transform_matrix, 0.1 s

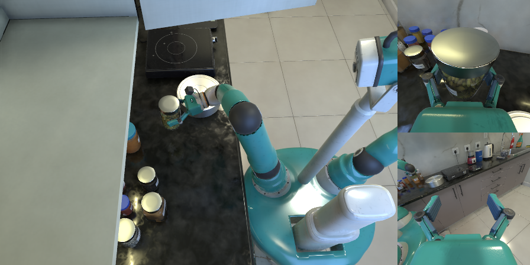R 463 -310 228, 48 88 -7, 86 -48 -14, 96. L 253 562 171, -20 94 -28, 98 21 0, 78. Camera -371 465 1094, 50 -2 -86, -4 -100 0
right matrix: 0.160 0.865 0.476 0.463 -0.008 -0.481 0.876 -0.310 0.987 -0.144 -0.070 0.228; gripper: 0.096
left matrix: -0.057 0.977 -0.204 0.253 0.269 0.212 0.939 0.562 0.961 -0.001 -0.275 0.171; gripper: 0.078

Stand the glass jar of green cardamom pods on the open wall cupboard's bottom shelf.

right matrix: 0.160 0.865 0.476 0.463 -0.008 -0.481 0.877 -0.310 0.987 -0.144 -0.070 0.230
left matrix: -0.057 0.977 -0.204 0.253 0.269 0.212 0.939 0.561 0.961 -0.001 -0.275 0.172; gripper: 0.068
